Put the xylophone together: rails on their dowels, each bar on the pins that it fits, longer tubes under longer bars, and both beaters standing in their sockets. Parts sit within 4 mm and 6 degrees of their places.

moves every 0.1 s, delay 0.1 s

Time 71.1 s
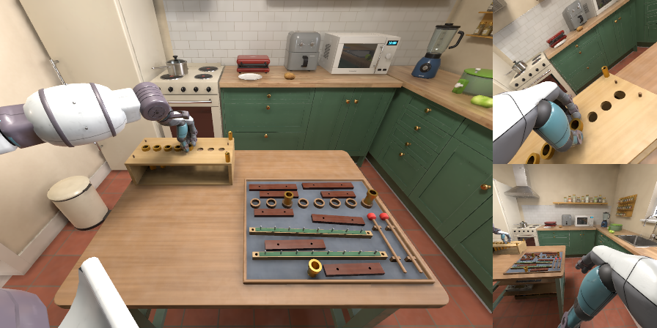C539 R643555187453583530533485593119t521487652i530630654m506630655e599597103 L438608419502600501485501401022t521464653i534420655m509421654e346550316 E540538

Lt500501500i500499500m500499500
hold
Li500499500m500499500
Lt500500499i500499500m500499500
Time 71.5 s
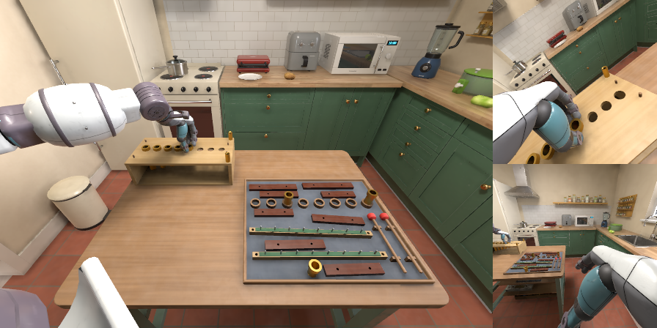C539 R643555187453583530533485593119t521487652i530630654m506630655e599597103 L438608419502600501485501401026t521466653i534419655m509420654e346550316 E540538

Lt500503500i500497500m500497500
Lt500505500i500494500m500494500
Li500496500m500495500
hold
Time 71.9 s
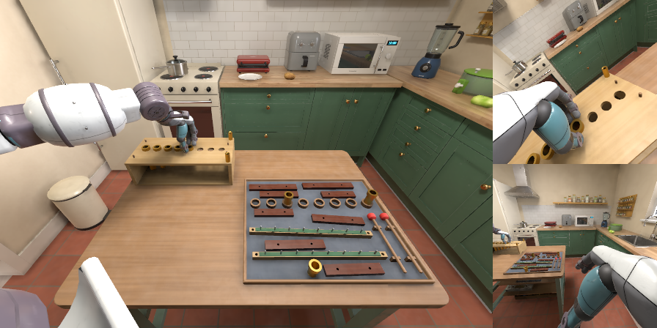C539 R643555187453583530533485593119t521487652i530630654m506630655e599597103 L438608419502600501485501401035t521470653i534414655m509415654e346550316 E540538

L500499500
L500491500t501500500
L502481500
L511471497
